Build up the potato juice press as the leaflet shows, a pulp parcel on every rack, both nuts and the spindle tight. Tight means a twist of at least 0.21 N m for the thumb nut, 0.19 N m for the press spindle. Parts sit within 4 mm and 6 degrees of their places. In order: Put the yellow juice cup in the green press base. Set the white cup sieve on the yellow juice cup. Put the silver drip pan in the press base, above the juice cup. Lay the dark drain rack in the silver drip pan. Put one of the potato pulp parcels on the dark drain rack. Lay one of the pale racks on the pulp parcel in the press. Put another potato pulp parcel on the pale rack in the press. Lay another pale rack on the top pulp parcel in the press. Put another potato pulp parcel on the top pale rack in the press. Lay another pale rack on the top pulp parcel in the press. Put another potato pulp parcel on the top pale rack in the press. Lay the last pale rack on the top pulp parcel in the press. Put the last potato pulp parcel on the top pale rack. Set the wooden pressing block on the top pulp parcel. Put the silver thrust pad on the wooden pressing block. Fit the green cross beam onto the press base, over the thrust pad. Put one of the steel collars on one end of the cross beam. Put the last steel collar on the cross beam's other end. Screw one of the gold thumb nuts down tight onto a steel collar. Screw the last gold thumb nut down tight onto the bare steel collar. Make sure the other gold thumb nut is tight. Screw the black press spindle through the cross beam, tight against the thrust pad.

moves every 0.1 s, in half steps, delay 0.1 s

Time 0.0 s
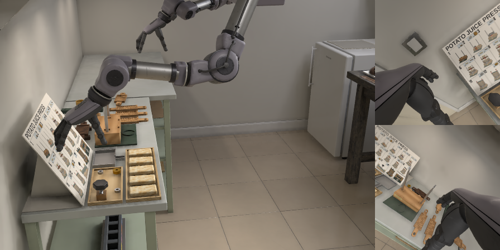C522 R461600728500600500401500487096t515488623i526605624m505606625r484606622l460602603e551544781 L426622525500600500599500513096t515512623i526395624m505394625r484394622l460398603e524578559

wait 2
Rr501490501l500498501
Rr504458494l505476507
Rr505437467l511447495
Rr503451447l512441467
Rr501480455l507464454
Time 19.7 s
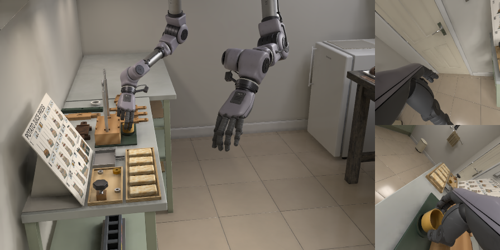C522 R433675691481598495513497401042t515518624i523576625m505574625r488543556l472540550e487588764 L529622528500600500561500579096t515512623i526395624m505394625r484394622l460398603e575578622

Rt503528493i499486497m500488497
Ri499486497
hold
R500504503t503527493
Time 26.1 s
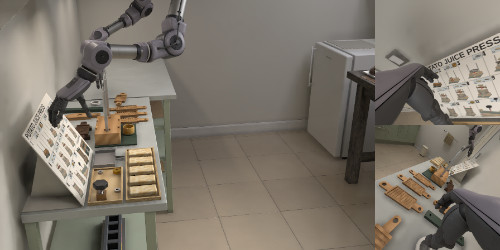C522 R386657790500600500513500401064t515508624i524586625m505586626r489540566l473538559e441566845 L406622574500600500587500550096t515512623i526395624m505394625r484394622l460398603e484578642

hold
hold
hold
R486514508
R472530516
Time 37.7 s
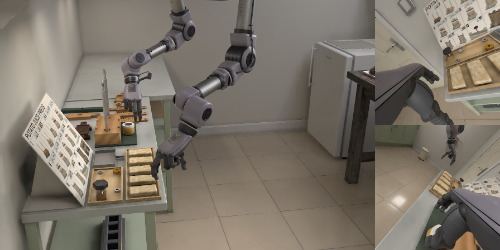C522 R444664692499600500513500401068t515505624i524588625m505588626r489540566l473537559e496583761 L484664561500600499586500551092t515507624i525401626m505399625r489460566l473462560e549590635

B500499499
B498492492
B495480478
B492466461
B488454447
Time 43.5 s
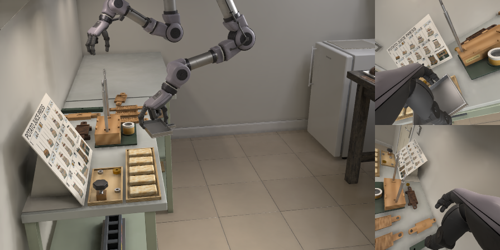C522 R396606758500600500433500426068t515505624i524588625m505588626r489540566l473537559e482592791 L467655644500600500592500538079t515500625i525406626m505406625r488457555l472460551e556582691

hold
hold
B500497498
B498487490
B496473480
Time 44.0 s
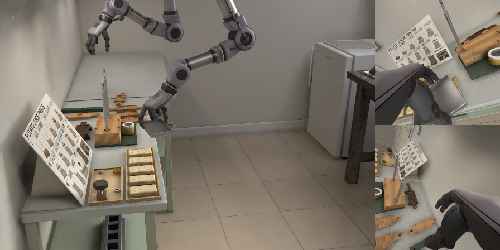C522 R396606759500600500432500426068t515505624i524588625m505588626r489540566l473537559e482592791 L466655645500600500593500538079t515500625i525406626m505406625r488457555l472460551e556582691

B493458470
B491448462
B490440456
B490437454
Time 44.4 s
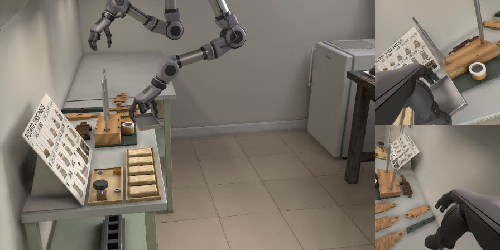C522 R394606787500600500426500433068t515505624i524588625m505588626r489540566l473537559e482592808 L453655667500600500596500529079t515500625i525406626m505406625r488457555l472460551e548582703

B490439456
B491446461
B492456468
B494468476
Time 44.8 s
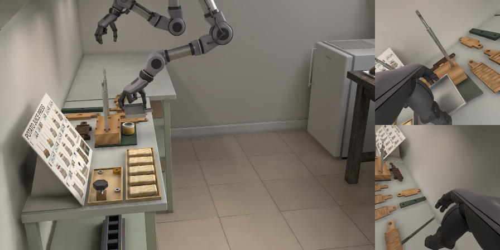C522 R395606825500600500418500443068t515505624i524588625m505588626r489540566l473537559e485592836 L439656699500600500598500517079t515500625i525406626m505406625r488457555l472460551e537582723

B497483487
Lt503466498
hold
hold
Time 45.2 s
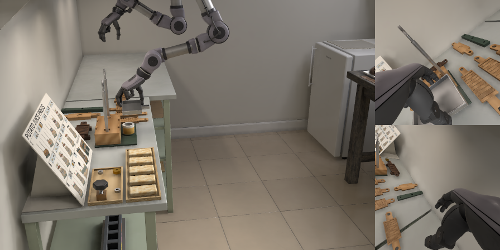C522 R396606835500600500416500445068t515505624i524588625m505588626r489540566l473537559e488592845 L436656707500600500599500514079t515500625i525406626m505406625r488457555l472460551e534582730

hold
hold
hold
L481504482
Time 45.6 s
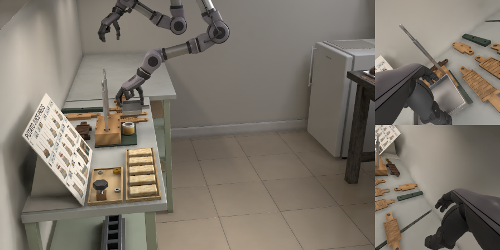C522 R396606835500600500416500445068t515505624i524588625m505588626r489540566l473537559e487592845 L436655707500600500599500514079t515500625i525406626m505406625r488457555l472460551e534582730

L460512463
L437514450
L430516453
L422514463
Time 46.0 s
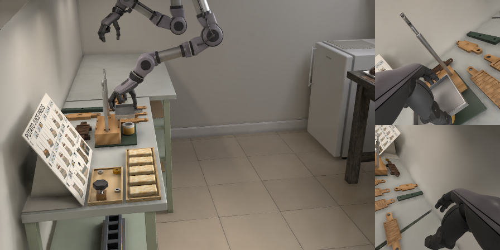C522 R396606835500600500416500445068t515505624i524588625m505588626r489540566l473537559e487592845 L427658699500600501599500514079t515500625i525406626m505406625r488457555l472460551e527585724

L420510473
L432506483
L451504492
L476502498
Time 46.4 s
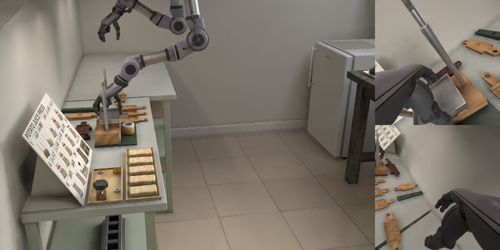C522 R396606835500600500416500445068t515505624i524588625m505588626r489540566l473537559e487592845 L412661694500600501599500514079t515500625i525406626m505406625r488457555l472460551e511589720

L493500500
hold
hold
L499518498496502501500
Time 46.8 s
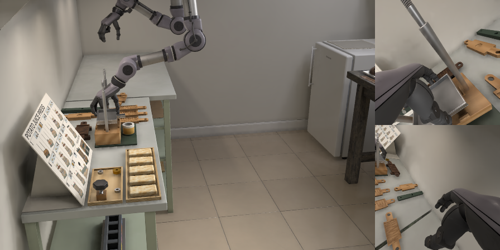C522 R396606835500600500416500445068t515505624i524588625m505588626r489540566l473537559e487592845 L411661694500600500599500514079t515500625i525406626m505406625r488457555l472460551e508590721

L500538497494502499500
L502538499
L500524500
L500510500
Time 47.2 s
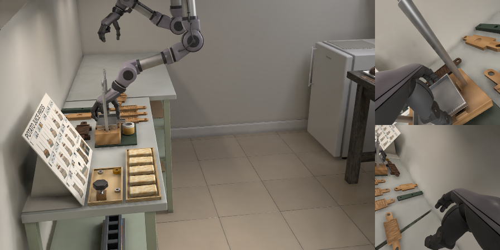C522 R396606835500600500416500445068t515505624i524588625m505588626r489540566l473537559e487592845 L411667693500600498599500513079t515500625i525406626m505406625r488457555l472460551e506590722

L500504500
hold
hold
L500500500
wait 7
R500510513500510500500 Lt502476500i499512501m500513499
R499520528503520500500 Lt500493501i500503501m500504500
